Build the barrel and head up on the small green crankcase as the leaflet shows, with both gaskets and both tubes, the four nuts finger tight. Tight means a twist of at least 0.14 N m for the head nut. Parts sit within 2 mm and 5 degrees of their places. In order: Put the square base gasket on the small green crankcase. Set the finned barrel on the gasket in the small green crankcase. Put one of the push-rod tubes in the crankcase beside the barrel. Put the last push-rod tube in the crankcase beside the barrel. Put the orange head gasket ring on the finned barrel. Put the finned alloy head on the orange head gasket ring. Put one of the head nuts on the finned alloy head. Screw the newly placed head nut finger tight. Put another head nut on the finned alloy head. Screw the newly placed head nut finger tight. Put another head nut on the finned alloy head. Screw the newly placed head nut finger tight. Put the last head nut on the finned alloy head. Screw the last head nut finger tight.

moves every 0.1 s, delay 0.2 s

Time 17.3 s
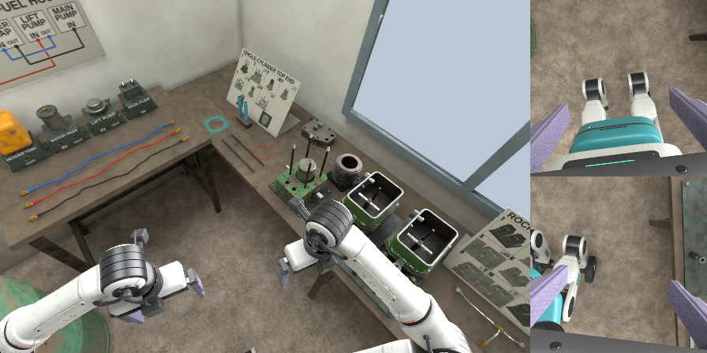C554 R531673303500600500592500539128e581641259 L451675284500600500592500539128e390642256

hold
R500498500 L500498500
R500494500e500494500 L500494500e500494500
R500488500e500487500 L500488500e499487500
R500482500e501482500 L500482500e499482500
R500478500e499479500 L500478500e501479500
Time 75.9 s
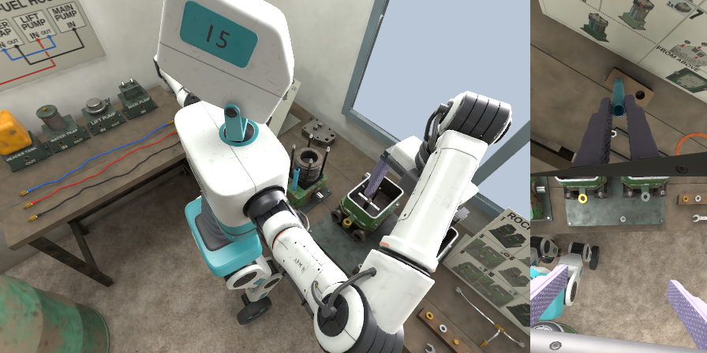C554 R571631318500600500549500413128e533598264 L473720534500600500598500482017e411652491

L517472463500503501500
L519479456500503500500
L520484452499503500500
L522487451498503500500
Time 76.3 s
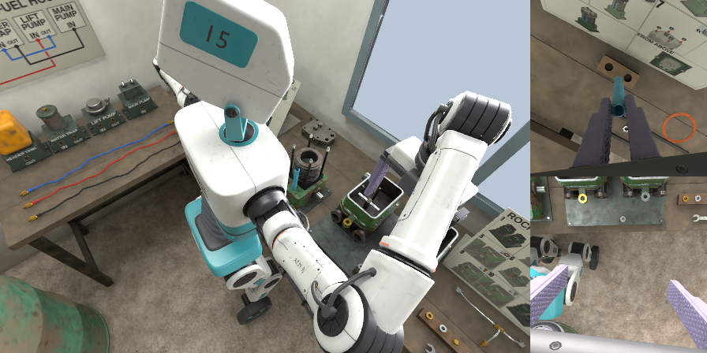C554 R571631318500600500549500413128e533598264 L479705522500600501598500479017e412653491

L522489451499503500500
L522491451499503500500
L522491450499503500500
L523492450498503500500
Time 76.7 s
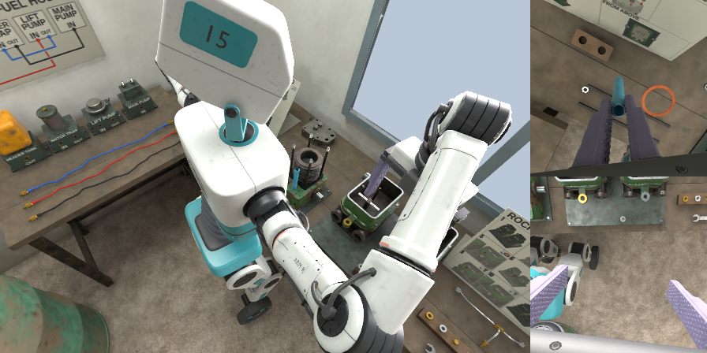C554 R571631318500600500549500413128e533598264 L488699501500600501597501474017e416649494

L523492450498503499500
L522493449499503499500e532479511
L523494449499503500500e539473511
L523494450499503500500e543471509
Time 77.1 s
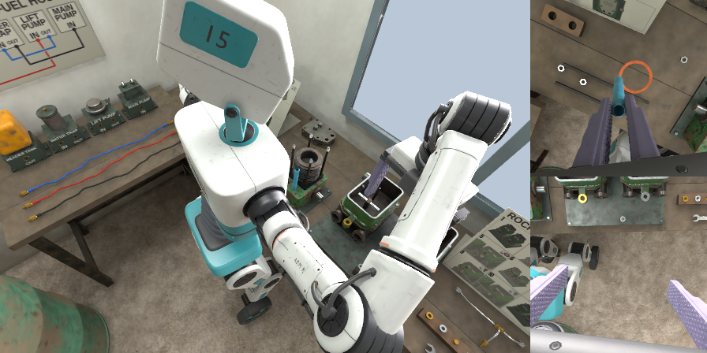C554 R571631318500600500549500413128e533598264 L497696480500600501595500470017e428642499

L523494449499503500500e547470506
L523495449499503499500e552469500
L523496449498503499500e555470494
L523497449498503500500e557472490
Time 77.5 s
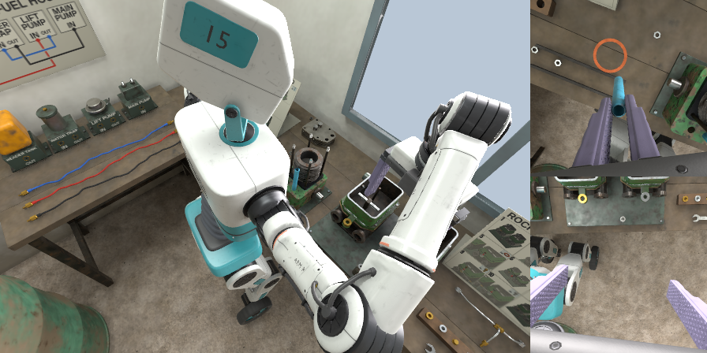C554 R571631318500600500549500413128e533598264 L507693458500600502594501466017e449628501

L523498448498503500500e559475484
L523501448499503499500e559478479
L523503450499503499500e556483475
L520507455498503500500e549489475
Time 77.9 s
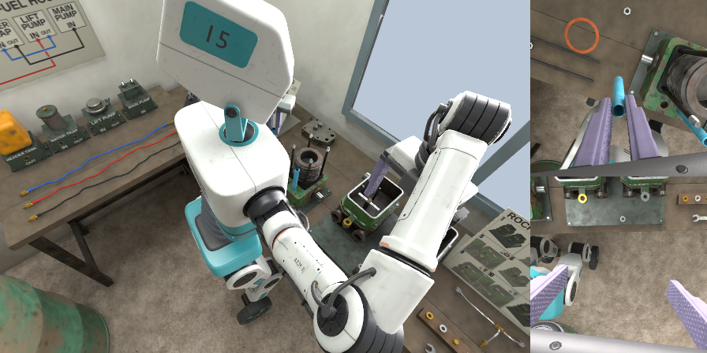C554 R571631318500600500549500413128e533598264 L517692434500600502592501461017e475616494

L517511463498502500500
L511513475
L506514486499501499500
L503509494
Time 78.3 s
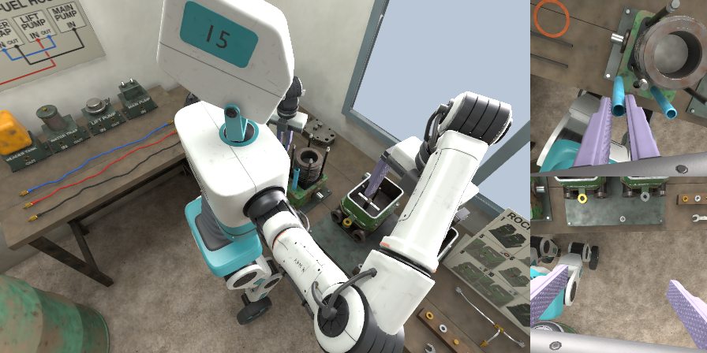C554 R571631318500600500549500413128e533598264 L524696419499600501591501458017e493613484

L501503498499501500500
hold
hold
L505500495
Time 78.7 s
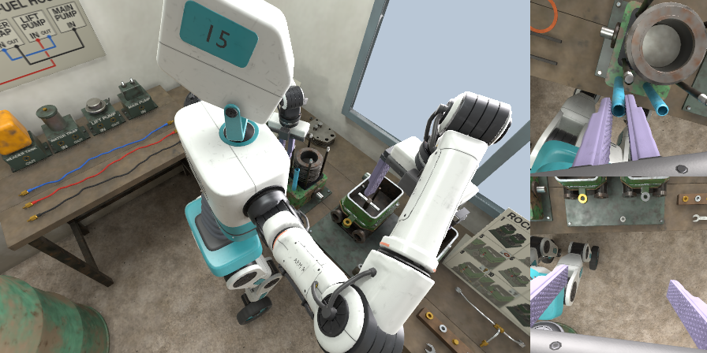C554 R571631318500600500549500413128e533598264 L525699417500600500590500457017e495614484

L509502491
L509504490
L507505492
L504506496
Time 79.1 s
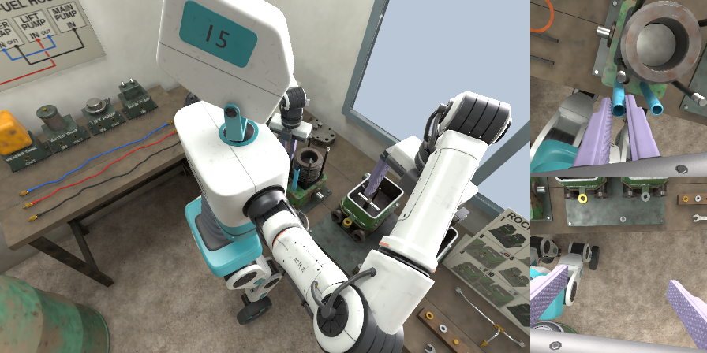C554 R571631318500600500549500413128e533598264 L527699414500600500590500457017e499615481

L502508499
L500510500
L500511500
L500513500
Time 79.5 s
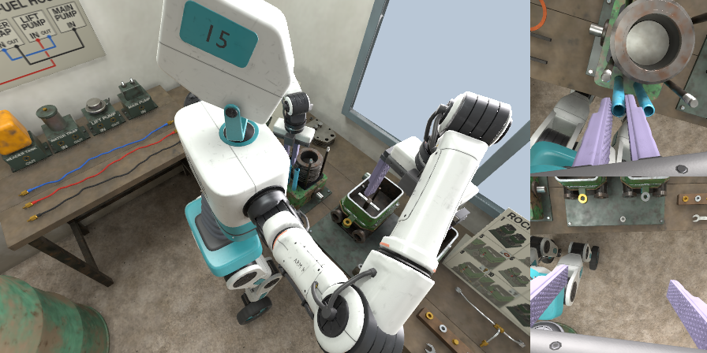C554 R571631318500600500549500413128e533598264 L529703413500600500590500457017e501616480

L500513500e504504498
L499507500e501500498
hold
hold
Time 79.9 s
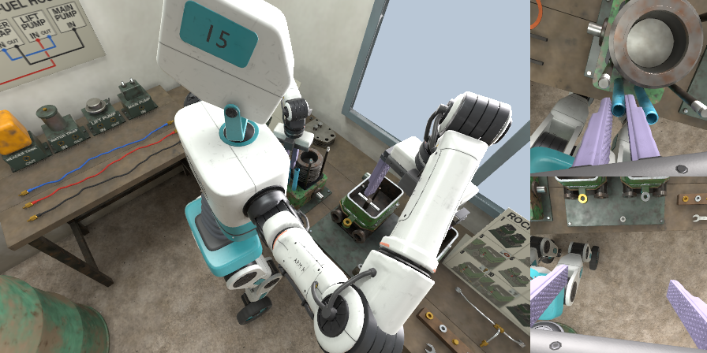C554 R571631318500600500549500413128e533599264 L529708413500600500590500457017e502618480

hold
L500501500500500500514
L500501500500500500513
hold
hold
